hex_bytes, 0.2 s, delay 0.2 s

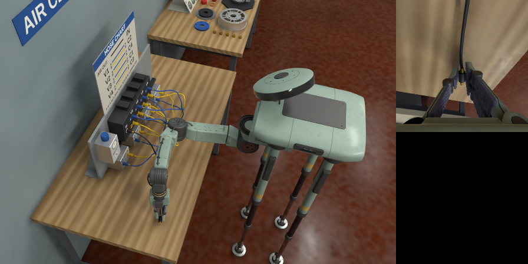R -106 1487 755, 0 98 -21, 100 0 2, 15. Base. Camera 1528, 3 76 64, 100 -4 0

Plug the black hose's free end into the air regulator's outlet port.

85D78C70385E7FC9ADFFF800800800
